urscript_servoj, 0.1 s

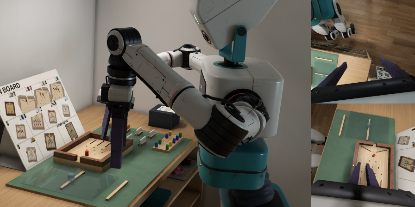R joints 93 73 -98 111 -78 66 -35, 445 -273 93, 14 36 -92, 94 -35 1, 20. L joints 120 72 -88 110 -69 115 -137, 359 361 289, 0 0 -100, 0 100 0, 128. Torso joints 330. Base. Camera 280 1494 733, 0 -96 -27, -100 -2 7
servoj([1.6198, 1.2746, -1.7032, 1.9299, -1.3690, 1.1488, -0.6167]) # right
rq_move(214) # right
servoj([2.0998, 1.2561, -1.5371, 1.9161, -1.2084, 2.0099, -2.3951]) # left
rq_move(0) # left
set_torso([0.330])
set_base([0.000, 0.000, 0.0000])

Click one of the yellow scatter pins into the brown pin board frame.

servoj([1.6075, 1.4631, -1.6911, 2.0584, -1.3633, 1.1781, -0.6792]) # right
servoj([2.1004, 1.2560, -1.5369, 1.9171, -1.2090, 2.0103, -2.3942]) # left
set_base([0.000, 0.000, 0.0003])
